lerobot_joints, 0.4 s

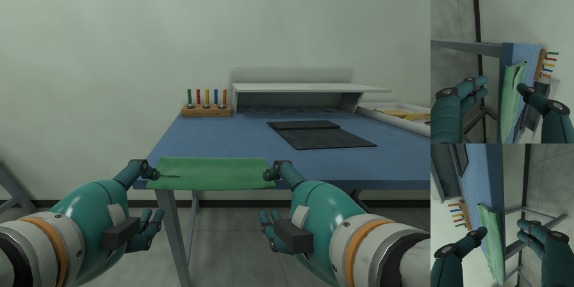R joints 61 44 -95 138 -10 -99 -74, 376 -96 859, 83 9 -55, -55 -1 -83, 50, tips 0 -34 146, 12 33 146, -12 33 147. L joints 80 42 -114 139 -3 -101 -53, 377 111 860, 83 -8 -55, 55 0 84, 50, tips 0 34 146, 12 -33 146, -12 -33 146. Torso joints 480. Base. Head 0 29. Camera 199 0 1062, 88 0 -48, 0 -100 0
{"right_j1.pos": 60.9, "right_j2.pos": 44.4, "right_j3.pos": -94.9, "right_j4.pos": 138.3, "right_j5.pos": -9.9, "right_j6.pos": -99.3, "right_j7.pos": -73.7, "right_grip.pos": 40, "right_thumb_x.pos": 0.0, "right_thumb_y.pos": -34.3, "right_thumb_z.pos": 145.7, "right_index_x.pos": 11.5, "right_index_y.pos": 32.9, "right_index_z.pos": 146.5, "right_middle_x.pos": -11.5, "right_middle_y.pos": 33.1, "right_middle_z.pos": 146.8, "left_j1.pos": 79.9, "left_j2.pos": 42.2, "left_j3.pos": -114.2, "left_j4.pos": 139.0, "left_j5.pos": -3.1, "left_j6.pos": -100.7, "left_j7.pos": -53.0, "left_grip.pos": 39, "left_thumb_x.pos": 0.0, "left_thumb_y.pos": 33.9, "left_thumb_z.pos": 145.7, "left_index_x.pos": 11.5, "left_index_y.pos": -32.7, "left_index_z.pos": 146.4, "left_middle_x.pos": -11.5, "left_middle_y.pos": -32.7, "left_middle_z.pos": 146.4, "t1.pos": 480.2, "forward.pos": 0.0, "left.pos": 0.0, "turn_left.pos": 0.0, "pan.pos": 0.0, "tilt.pos": 28.5}

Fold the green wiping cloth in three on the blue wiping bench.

{"right_j1.pos": 60.9, "right_j2.pos": 44.5, "right_j3.pos": -95.4, "right_j4.pos": 135.2, "right_j5.pos": -12.3, "right_j6.pos": -96.9, "right_j7.pos": -73.2, "right_grip.pos": 40, "right_thumb_x.pos": 0.0, "right_thumb_y.pos": -34.3, "right_thumb_z.pos": 145.6, "right_index_x.pos": 11.5, "right_index_y.pos": 33.1, "right_index_z.pos": 146.5, "right_middle_x.pos": -11.5, "right_middle_y.pos": 33.3, "right_middle_z.pos": 146.9, "left_j1.pos": 79.4, "left_j2.pos": 41.8, "left_j3.pos": -115.1, "left_j4.pos": 135.5, "left_j5.pos": -5.9, "left_j6.pos": -99.1, "left_j7.pos": -52.8, "left_grip.pos": 40, "left_thumb_x.pos": 0.0, "left_thumb_y.pos": 34.5, "left_thumb_z.pos": 144.9, "left_index_x.pos": 11.5, "left_index_y.pos": -32.9, "left_index_z.pos": 146.4, "left_middle_x.pos": -11.5, "left_middle_y.pos": -32.9, "left_middle_z.pos": 146.4, "t1.pos": 480.2, "forward.pos": 0.2, "left.pos": -0.1, "turn_left.pos": 0.0, "pan.pos": 0.0, "tilt.pos": 28.5}
